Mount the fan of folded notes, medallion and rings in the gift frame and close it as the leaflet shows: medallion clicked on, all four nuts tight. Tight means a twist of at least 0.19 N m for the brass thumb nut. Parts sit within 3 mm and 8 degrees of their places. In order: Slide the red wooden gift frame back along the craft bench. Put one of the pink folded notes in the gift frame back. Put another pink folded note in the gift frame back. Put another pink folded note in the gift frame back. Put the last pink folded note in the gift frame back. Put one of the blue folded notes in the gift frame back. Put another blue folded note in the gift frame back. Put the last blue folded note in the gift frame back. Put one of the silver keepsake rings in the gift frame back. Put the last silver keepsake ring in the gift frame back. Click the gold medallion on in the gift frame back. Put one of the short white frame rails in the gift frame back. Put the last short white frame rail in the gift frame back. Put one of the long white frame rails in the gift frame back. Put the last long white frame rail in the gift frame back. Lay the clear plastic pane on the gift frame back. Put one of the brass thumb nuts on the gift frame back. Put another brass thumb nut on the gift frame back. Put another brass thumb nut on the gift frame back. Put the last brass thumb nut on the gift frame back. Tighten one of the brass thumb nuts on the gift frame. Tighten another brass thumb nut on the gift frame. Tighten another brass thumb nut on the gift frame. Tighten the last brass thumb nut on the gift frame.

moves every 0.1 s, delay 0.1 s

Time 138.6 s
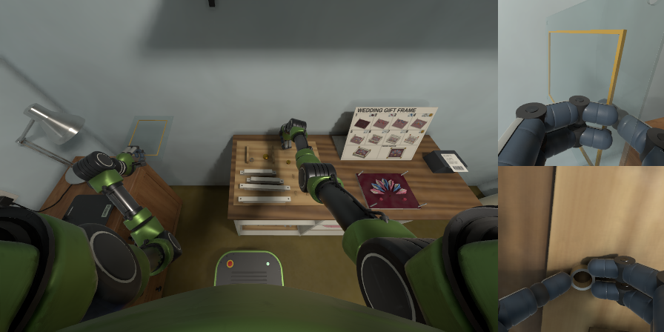C559 R556704413500600500526500404015t500483630i512514631m488516631e559624309 L381649360500538593500593462000t500524645i512519616m488519616e431654256 E500557

Rt500503498i500499499m500497498
Rt500504498
hold
Ri500499499
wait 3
Ri500498499
R499498493
hold
hold
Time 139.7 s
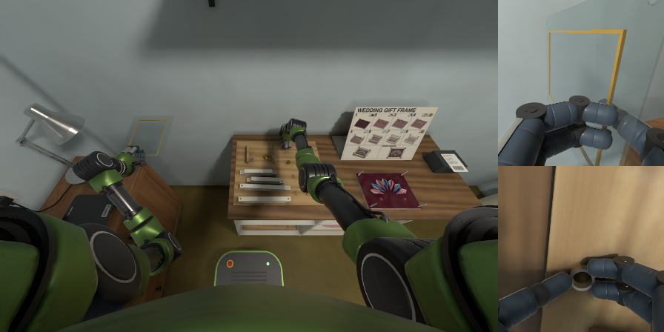C559 R556705413500600500526500404014t500483629i512514630m488516631e559624309 L381649360500538593500593462000t500524645i512519616m488519616e431654256 E500557

hold
R500490494
R500482495
R502469495501501500500
R507463492501503500500
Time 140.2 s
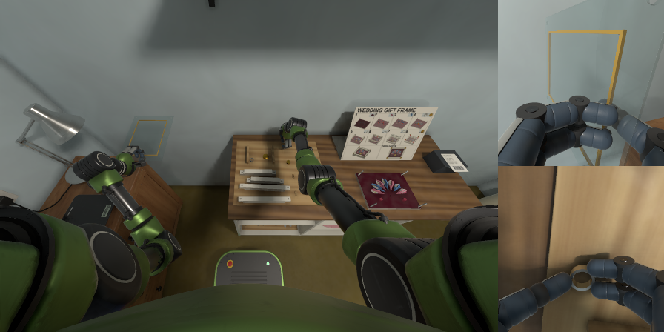C559 R556700412500600500526500403014t500483629i512514630m488516631e559627307 L381649360500538593500593462000t500524645i512519616m488519616e431654256 E500557

R521466485500505500500
R535475477500506500500m500496499
R546487470500507500500
R552494466500509500500
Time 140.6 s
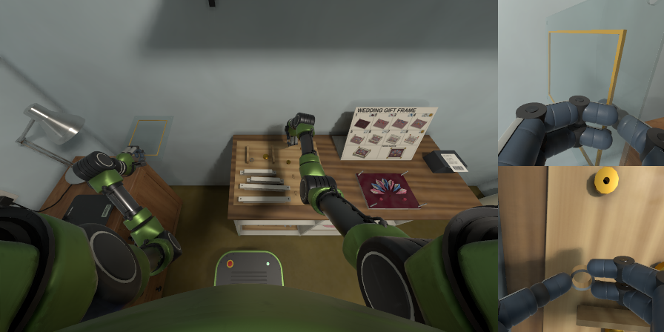C559 R566690406501600501520501402014t500483629i512514630m488516631e563634299 L381649360500538593500593462000t500524645i512519616m488519616e431654256 E500557

R554499465499510500500
R555500465499510500500
R554500464499511500500
R554500464500512500500
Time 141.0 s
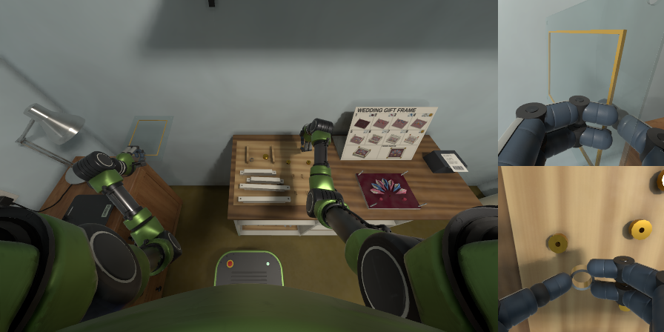C559 R585690395500600501507501400014t500483629i512514630m488516631e569641289 L381649361500538593500593462000t500524645i512519616m488519616e431654256 E500557

R554500464500512500500
R555500465500512500500
R555500465500513500500
R554501464499514500500
